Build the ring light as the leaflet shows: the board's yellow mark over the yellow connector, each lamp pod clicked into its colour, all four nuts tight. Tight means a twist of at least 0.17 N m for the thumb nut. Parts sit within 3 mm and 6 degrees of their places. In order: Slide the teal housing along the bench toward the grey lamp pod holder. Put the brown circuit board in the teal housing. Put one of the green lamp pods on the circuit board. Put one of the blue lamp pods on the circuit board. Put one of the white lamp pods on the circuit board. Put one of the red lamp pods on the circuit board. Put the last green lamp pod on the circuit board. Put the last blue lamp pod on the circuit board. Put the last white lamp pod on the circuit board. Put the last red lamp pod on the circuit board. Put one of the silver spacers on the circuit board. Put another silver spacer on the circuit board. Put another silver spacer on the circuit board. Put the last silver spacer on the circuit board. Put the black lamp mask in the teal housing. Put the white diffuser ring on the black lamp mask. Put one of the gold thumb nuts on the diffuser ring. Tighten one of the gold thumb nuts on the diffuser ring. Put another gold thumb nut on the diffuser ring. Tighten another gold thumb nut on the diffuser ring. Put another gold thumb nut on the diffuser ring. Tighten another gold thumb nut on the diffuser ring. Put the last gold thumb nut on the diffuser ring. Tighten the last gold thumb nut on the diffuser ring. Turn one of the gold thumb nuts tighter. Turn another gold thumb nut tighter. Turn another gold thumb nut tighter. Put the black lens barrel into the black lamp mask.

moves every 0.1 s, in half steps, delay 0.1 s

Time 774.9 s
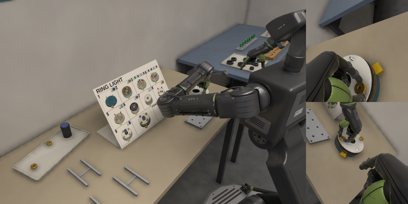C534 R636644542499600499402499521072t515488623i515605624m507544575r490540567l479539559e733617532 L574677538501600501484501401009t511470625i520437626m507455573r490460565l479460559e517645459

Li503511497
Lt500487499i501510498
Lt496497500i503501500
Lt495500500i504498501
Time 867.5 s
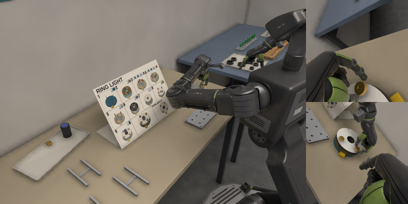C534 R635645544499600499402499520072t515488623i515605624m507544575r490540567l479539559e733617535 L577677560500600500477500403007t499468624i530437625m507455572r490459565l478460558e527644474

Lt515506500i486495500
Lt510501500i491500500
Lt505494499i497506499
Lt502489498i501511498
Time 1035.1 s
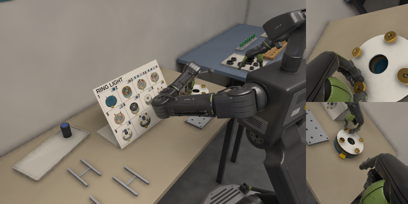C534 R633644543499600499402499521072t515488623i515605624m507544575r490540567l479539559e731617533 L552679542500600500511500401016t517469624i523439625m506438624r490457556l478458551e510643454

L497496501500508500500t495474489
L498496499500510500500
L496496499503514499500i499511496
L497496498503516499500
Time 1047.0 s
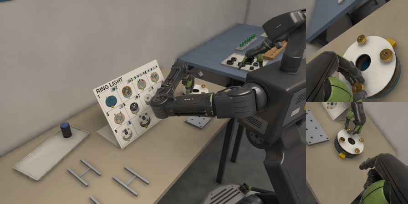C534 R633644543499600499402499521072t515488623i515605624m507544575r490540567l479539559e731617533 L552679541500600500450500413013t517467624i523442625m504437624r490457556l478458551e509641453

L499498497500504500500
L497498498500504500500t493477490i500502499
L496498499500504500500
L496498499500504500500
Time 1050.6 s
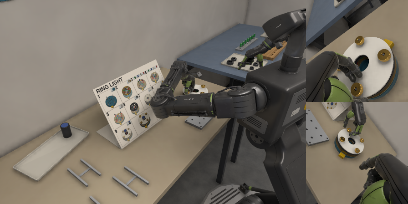C534 R633644543499600499402499521072t515488623i515605624m507544575r490540567l479539559e731617533 L552678541500600500446500416037t515479625i523427625m506427625r490459562l479461557e509641453

L499498497500496500500r500500502l500500501
L499498497500490500500l500499501
L498498499500484500500r500500502
L498498499500478500500l500499501
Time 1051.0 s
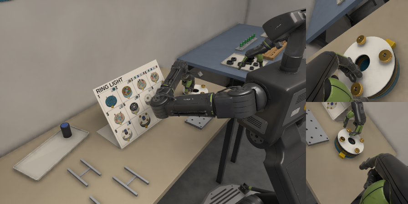C534 R633644543499600499402499521072t515488623i515605624m507544575r490540567l479539559e731617533 L552678541500600500450500413037t515479625i523427625m506428625r490459564l479461558e509641453

L498498499501474498500l500500501
L498498499501472498500r500501501l500500501
L497498498502470501500
L497498498502470501500
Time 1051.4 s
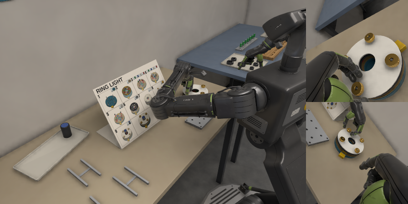C534 R633644543499600499402499521072t515488623i515605624m507544575r490540567l479539559e731617533 L551678542501600500469501405037t515479625i523427625m506428625r490460566l479461559e509642452

L498496499500472500500
L500498500500476500500
L500498500500480500500
L498498499500484500500
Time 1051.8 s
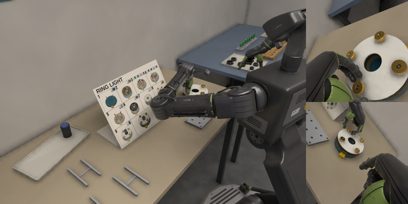C534 R633644543499600499402499521072t515488623i515605624m507544575r490540567l479539559e731617533 L551678542501600501489501401037t515479625i523427625m506428625r490460566l479461559e509643452

L498498499500490500500e499494504
hold
L499498497500498500500
hold
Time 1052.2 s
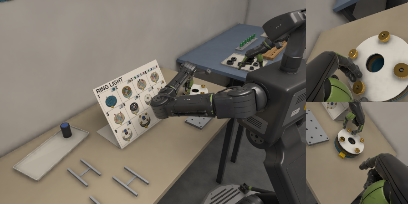C534 R633644543499600499402499521072t515488623i515605624m507544575r490540567l479539559e731617533 L551678542501600500495500400037t515479625i523427625m506428625r490460566l479461559e509642453

hold
L499498497
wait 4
L497498498
L496496499
hold
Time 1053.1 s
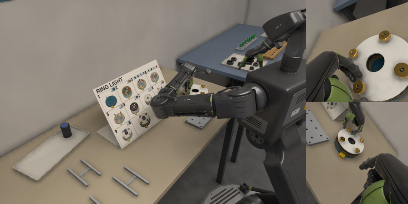C534 R633644543499600499402499521072t515488623i515605624m507544575r490540567l479539559e731617533 L550678542501600500495500400037t515479625i523427625m506428625r490460566l479461559e509642453

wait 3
Lt500494500i500504500m500505500
hold
Lt500494500i500504500m500505500
Lt500494500i500504500m500505500
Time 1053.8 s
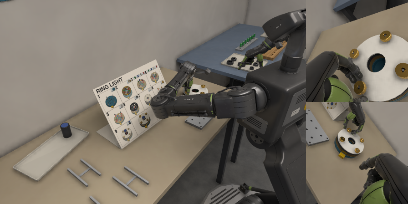C534 R633644543499600499402499521072t515488623i515605624m507544575r490540567l479539559e731617533 L550678543501600500495500400029t515475625i523430625m506431625r490460566l479461559e509642453

Lt500495500i500504500m500505500
Lt500495500i500504500m500505500
Lt500499499i500504500m500500499
Li500504500m500500499
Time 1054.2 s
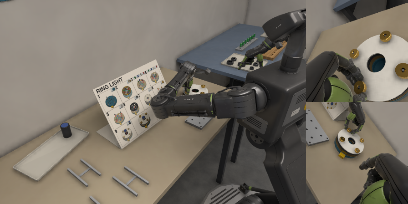C534 R633644543499600499402499521072t515488623i515605624m507544575r490540567l479539559e731617533 L550678543501600500495500400020t515470625i523435625m506436626r490460566l479461559e509642453

Lt500497499i500499500m500502499
Lt502482495i499506498m500510497r500500499l500500499
L499498497t503470489i498512495m499515494r500500497l501500497
Lt503469487i498514495m499516493
Li498514495r500500497l501499497
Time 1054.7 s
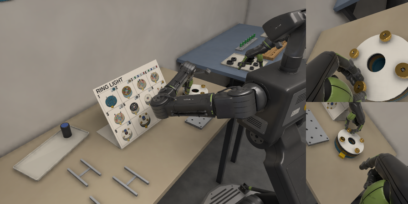C534 R633644543499600499402499521072t515488623i515605624m507544575r490540567l479539559e731617533 L550678543501600500495500400016t515468624i523437625m505437625r490460564l479461558e509642453

Lr500500497l501500497
hold
Lr500500497l500500498
L498498499500508500500
L498498499502514501500t503469486i498515495m500516493r499500497l500499498
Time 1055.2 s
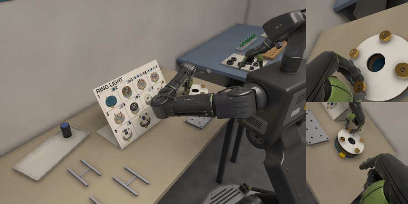C534 R633644543499600499402499521072t515488623i515605624m507544575r490540567l479539559e731617533 L550678543501600500495500400015t515467624i523437625m505437625r491460560l480461554e509642453

L498498499502518501500t503465483i498517494m500517492r499499498
L498498499500518500500t503461480i497519493m500519491
L498498499500518500500r500499499l500499499
L498498499501518498500r500499499
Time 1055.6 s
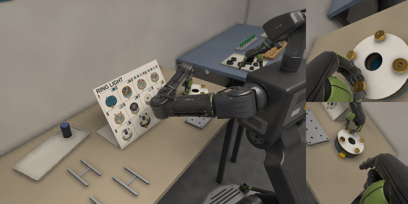C534 R633644543499600499402499521072t515488623i515605624m507544575r490540567l479539559e731617533 L550678542500600500483500401014t517467624i524438625m504438625r490460558l479460552e509642452

L498498499501518498500
L498496499500518500500
L498496499500520500500t500462480i498519492r500499499l500499499
L500496500500520500500
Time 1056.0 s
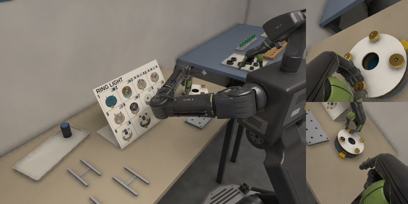C534 R633644543499600499402499521072t515488623i515605624m507544575r490540567l479539559e731617533 L550678542501600500470501405014t519466624i523437625m504439625r490459557l479459552e509641452

L501496498502518501500t497462480r500499499
L503496499502518501500
L503496499501520498500
L503496499501520498500
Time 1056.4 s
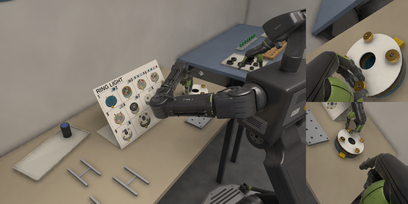C534 R633644543499600499402499521072t515488623i515605624m507544575r490540567l479539559e731617533 L550678542500600500457500410012t521466624i525438625m503439625r490458556l478458551e509641452

L501496498500514500500t494463480r499499500
L501496498500510500500
L500496500500508500500
L500496500500506500500t493463481m502518490
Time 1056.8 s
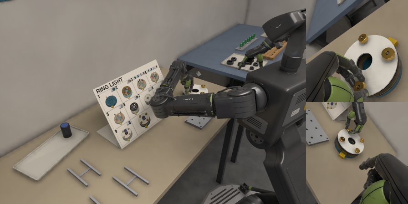C534 R633644543499600499402499521072t515488623i515605624m507544575r490540567l479539559e731617533 L550678542501600500448501415012t521466624i525439624m503439625r490457556l478458551e509641453

L500496500500506500500
L501496498500508500500t492464481i495516494m501520490
L501496498500512500500i495515494m499519491
L501496498500516500500
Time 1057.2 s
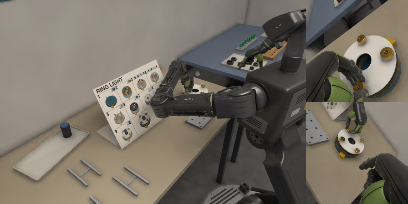C534 R633644543499600499402499521072t515488623i515605624m507544575r490540567l479539559e731617533 L550678542501600500444501417012t521466624i525440624m506437625r489457556l478458551e509641454

L498496499500512500500t491463481m500520490
hold
Lt491464481i498516493m502522489
Lt492465481m504524487
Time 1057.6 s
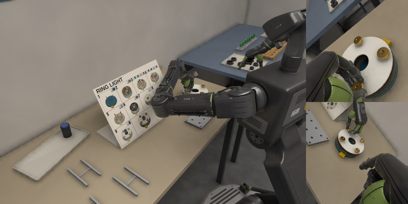C534 R633644543499600499402499521072t515488623i515605624m507544575r490540567l479539559e731617533 L550678542501600500438500422011t518464624i522441624m501437625r489457556l478458551e510641454

hold
Lt493465481i499512495m500524487
Lt498466483i500505499m498525488
L501500498t511481489m497515493
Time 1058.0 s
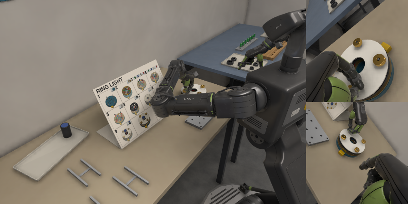C534 R633644543499600499402499521072t515488623i515605624m507544575r490540567l479539559e731617533 L550678542501600500438501422000t508448616i521454618m508444622r489457556l478458551e510641454

hold
Lt512480489i500502500m501517492
Lt509480488i499503499m496518491
Lt509479488m498519491
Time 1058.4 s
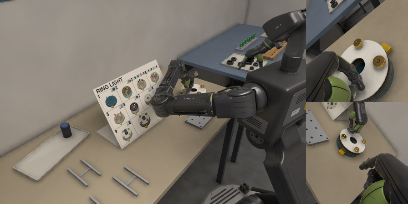C534 R633645543499600499402499521072t515488623i515605624m507544575r490540567l479539559e731617533 L551678542501600500438500422000t510447617i521456619m507442624r489457556l478458551e510641455

Li499503499
Lt510478487m499520490
hold
Lt509482489i500501499m499517490l500500501
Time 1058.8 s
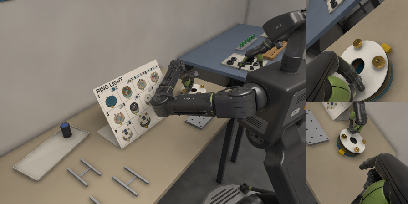C534 R633644543499600499402499521072t515488623i515605624m507544575r490540567l479539559e731617533 L551678542501600500437500422000t510446618i520457619m506443625r489457556l478458551e510641455

Lt506501499i502489503m498506495r500500503l500500503
Lt504524505i502481505m498492499r501504506l501502506
Lt503533506i502476505m499486500r501504507l500502505
Lt503531507i502480505m500487501r500502507l500501505
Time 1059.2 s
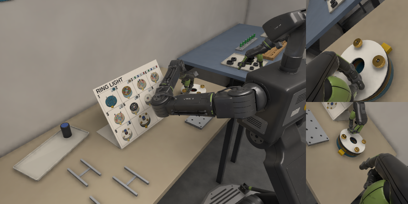C534 R633644543499600499402499521072t515488623i515605624m507544575r490540567l479539559e731617533 L551678542501600500438500422000t511448617i521451620m508441624r490458559l479459554e510641455

Lt502516503i501487502m499492501l500501504
hold
hold
hold
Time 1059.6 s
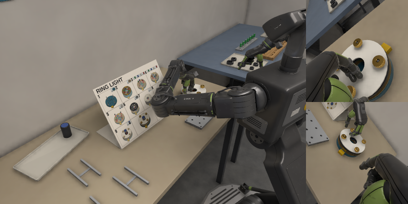C534 R633644543499600499402499521072t515488623i515605624m507544575r490540567l479539559e731617533 L551678542501600500438500422035t515479625i523429625m507428625r490460566l479461559e510641455

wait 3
L498498496500498500500
L497498498500496500500
L496498499500492500500
L497498501500486500500
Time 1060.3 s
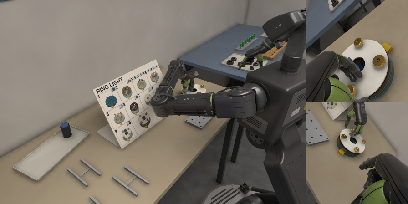C534 R633644543499600499402499521072t515488623i515605624m507544575r490540567l479539559e731617533 L550678542501600500439500421036t515479625i523428625m506428625r490460566l479461560e510641454

L498498499502480501500
L498498499502474501500
L498498499501470498500
L498498499501470498500
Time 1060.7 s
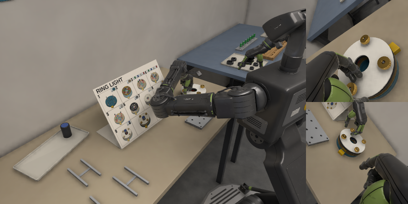C534 R633644543499600499402499521072t515488623i515605624m507544575r490540567l479539559e731617533 L550678543500600500454500411036t515479625i523428625m506428625r490460566l479461560e509641453

L497498501500470500500
L497498501500470500500
L496498499500474500500
L497500498500478500500
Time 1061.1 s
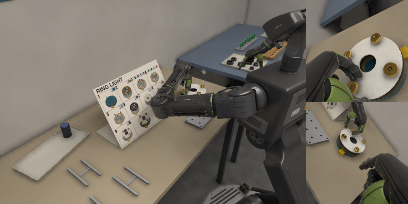C534 R633644543499600499402499521072t515488623i515605624m507544575r490540567l479539559e731617533 L550678544501600501475501403037t515479625i523428625m507426626r490460566l479461560e509642453

L497500498499482502500
L497500498499488502500
L495498497500494500500m499503500
Lm499504500
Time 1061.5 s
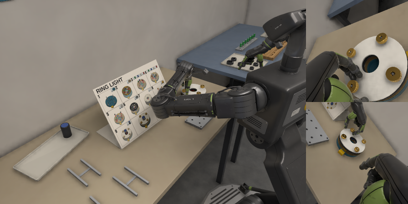C534 R634644543499600499402499521072t515488623i515605624m507544575r490540567l479539559e731617533 L550678544501600500486500401038t515479625i523428625m507425626r490460566l479461560e509642453

Lm498505499
hold
Lm498506498
hold
Lm499506498
Lm499506498
Lm499507498
hold
hold
Lm499508498
hold
hold
Lm499509498
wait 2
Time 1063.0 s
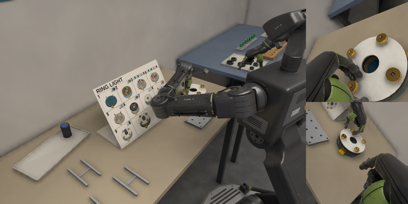C534 R633644543499600499402499521072t515488623i515605624m507544575r490540567l479539559e730617533 L550678544501600501486501401037t515479625i523428625m506426625r490460566l479461560e509642453

Lm500509498
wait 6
Lm498509497
hold
hold
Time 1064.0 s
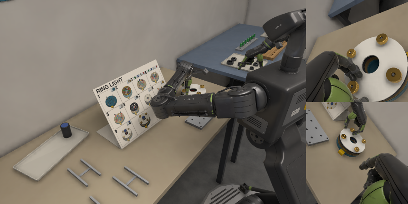C534 R633644543499600499402499521072t515488623i515605624m507544575r490540567l479539559e731617533 L550678544501600501486501401037t515479625i523428625m506427625r490460566l479461560e509642453

hold
hold
hold
hold
Lm500507498
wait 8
Lm499506498
hold
hold
hold
hold
L499496497
L501494498
L499490497
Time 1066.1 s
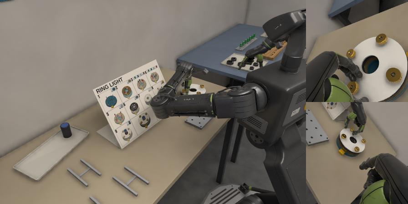C534 R633644543499600499402499521072t515488623i515605624m507544575r490540567l479539559e731617533 L550678544501600500486501401036t515479625i523428625m506428625r490460566l479461560e509642453

L497484498
L493478496m500505498
L490476493
L490476493m500504499
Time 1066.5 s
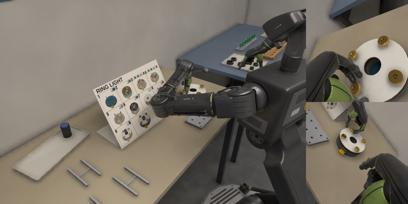C534 R633644543499600499402499521072t515488623i515605624m507544575r490540567l479539559e731617533 L549676544501600500486500401036t515479625i523428625m506429625r490460566l479461560e509641454

L492478495m500497502
L492480495m500495502
L493482496
hold
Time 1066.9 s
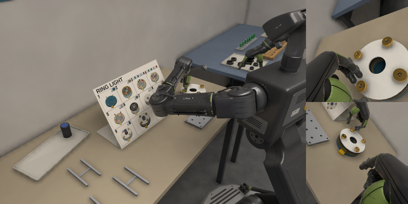C534 R633644543499600499402499521072t515488623i515605624m507544575r490540567l479539559e731617533 L547671543501600500486501401035t515479625i523428625m506430625r490460566l479461560e508639453

Lm500499500
hold
L499498497
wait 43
Rt503502501i501502500
Rt528518502i503511496m499500513r500500505l500500501
Rt554549492i507525486m497522541r499506530l500499512
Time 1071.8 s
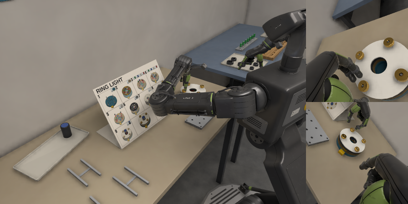C534 R633644543499600499402499521072t516488623i515606623m507544575r490540567l479539559e731617533 L547670543501600500486500401036t515479625i523428625m506428625r490460566l479461560e508638453

Rt555576472i509532478m497573546r496545552l493520539
Rt522588455i508524481m499603514r493589535l483561539
Rt490569460i506517483m501581488r494592503l481578514
Rt480540476i503507492r498557482l487562487
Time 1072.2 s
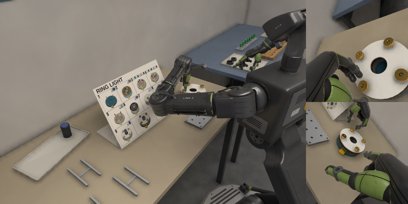C534 R633644543499600499402499521046t579563599i524636606m503611626r485583621l473559600e731617533 L547670543501600500486500401036t515479625i523428625m506428625r490460566l479461560e508638453

Rt485516490i501503497m500512490r500519487l497519491
Rt495499504i501495505m500487509r500501499l500504497
Rt492491512i502485512m500428518r502456518l502480511
Rt486484517i502476517m501394484r506408499l510441506
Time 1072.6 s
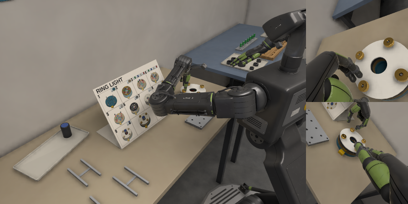C534 R633644543499600499402499521027t559601576i527639602m504647608r483639604l461615593e731617533 L547670543501600500486500401036t515479625i523428625m506428625r490460566l479461560e508638453

Rt477483514i502483511m501416446r507408458l516424475
Rt481488507i501489506m501463446r504448438l513446453
Rt488493502i500491504l508482458
Rt497497500m500500493l503499485
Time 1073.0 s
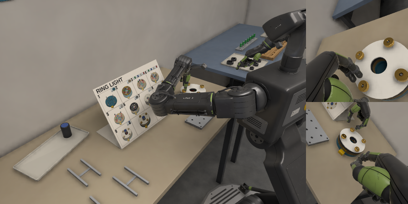C534 R633644543499600499402499521000t537583594i529617618m505540574r490537574l475537573e731617533 L547670543501600500486500401036t515479625i523428625m506428625r490460566l479461560e508638453

Rt499497500m500501495r500500496l501501495
R497500498t500497501m500501496
R491502496501502503500t500498500
R480508494502504504500
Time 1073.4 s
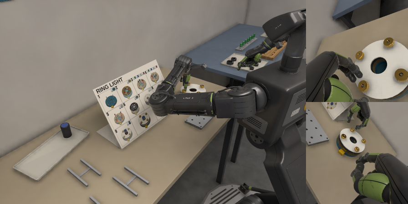C534 R633645543499600499402499521000t533579594i529610621m505540565r490538559l478537555e730617533 L547670543501600500486500401036t515479625i523428625m506428625r490460566l479461560e508638453

R466518494503504507500
R453524496503506509500
R447526494504508512500
R442526493506508513500
